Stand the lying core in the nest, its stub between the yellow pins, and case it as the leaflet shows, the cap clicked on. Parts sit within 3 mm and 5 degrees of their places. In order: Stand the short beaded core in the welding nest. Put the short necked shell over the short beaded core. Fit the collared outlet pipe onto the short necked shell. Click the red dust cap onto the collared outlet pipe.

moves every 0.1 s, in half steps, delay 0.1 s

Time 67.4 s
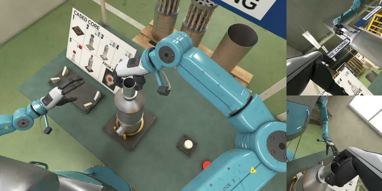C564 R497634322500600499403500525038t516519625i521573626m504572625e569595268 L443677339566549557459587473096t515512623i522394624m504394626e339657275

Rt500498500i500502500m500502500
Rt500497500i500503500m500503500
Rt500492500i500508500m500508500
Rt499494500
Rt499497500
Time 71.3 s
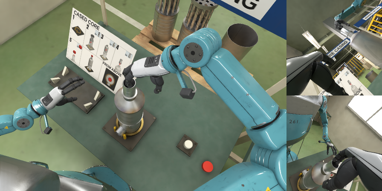C564 R511624314500600499405500530066t515506625i522587625m504587625e576594255 L443677339566549557459587473096t515512623i521394624m504394626e339658275

R549522472500528500500
R538528478498534500500
R532530482498538498500
R530530482500538498500
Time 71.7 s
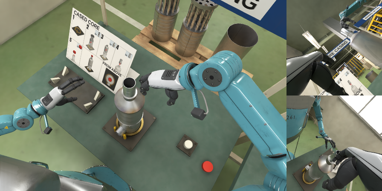C564 R519628310499600499412500548066t515506625i522587625m504587625e580597245 L443677339566549557459587473096t515512623i521394624m504394626e339658275

R530530482500540500500
R530532482500540500500
R529538487500540500500
R527544489500538502500
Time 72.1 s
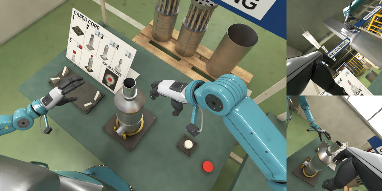C564 R526636306499600499433500574066t515506625i522587625m504587625e583602232 L443677339566549557459587473096t515512623i521394624m504394626e339658275

R527558493498538504500
R528572497496538504500
R527590503497536506500
R527600507497536510500
